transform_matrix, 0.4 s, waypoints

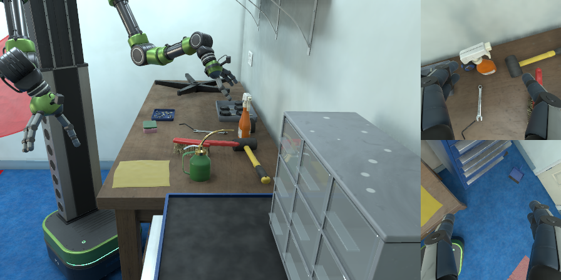R 668 -382 1091, 45 -17 -88, 16 -95 26, 126, tips 0 -75 146, 12 74 147, -12 74 147. L 723 355 1136, 41 51 -76, 50 -82 -28, 112, tips 0 65 146, 12 -64 146, -12 -64 146. Camera 1553 -701 1481, -61 69 -40, 74 67 3
right matrix: 0.880 0.157 0.448 0.668 0.254 -0.953 -0.167 -0.382 0.401 0.261 -0.878 1.091; gripper: 0.126; thumb: 0.000 -0.075 0.146; index: 0.012 0.074 0.147; middle: -0.012 0.074 0.147
left matrix: 0.762 0.498 0.414 0.723 0.260 -0.821 0.508 0.355 0.593 -0.279 -0.755 1.136; gripper: 0.112; thumb: 0.000 0.065 0.146; index: 0.012 -0.064 0.146; middle: -0.012 -0.064 0.146

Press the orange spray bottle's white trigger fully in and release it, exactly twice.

right matrix: 0.880 0.157 0.448 0.668 0.254 -0.953 -0.166 -0.382 0.401 0.260 -0.879 1.091
left matrix: 0.680 0.699 0.221 0.730 0.423 -0.620 0.660 0.389 0.599 -0.355 -0.718 1.123; thumb: 0.000 0.065 0.145
